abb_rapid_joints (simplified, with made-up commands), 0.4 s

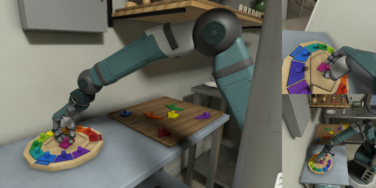R joints -55 20 98 26 0, 389 492 40, -1 -2 -100, 58 82 -2, 24, tips 15 27 124, 23 67 126, 6 66 125. Torso joints 395. Base. Camera -216 356 367, 94 -20 -28, -20 -98 1
MoveAbsJ [-54.8,20.1,98.1,26.0,0.1], v10, fine, tool0;
g_MoveTo 24.0;
Set_thumb [15.2,27.2,124.2];
Set_index [23.4,66.6,125.6];
Set_middle [6.2,65.7,124.7];
Set_torso [394.8];
Set_base [0.0,0.0,0.0];

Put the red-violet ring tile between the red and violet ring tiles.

MoveAbsJ [-54.7,20.0,98.1,26.0,0.0], v10, fine, tool0;
g_MoveTo 9.0;
Set_thumb [15.2,34.6,124.2];
Set_index [23.5,56.4,124.8];
Set_middle [6.1,57.0,124.7];
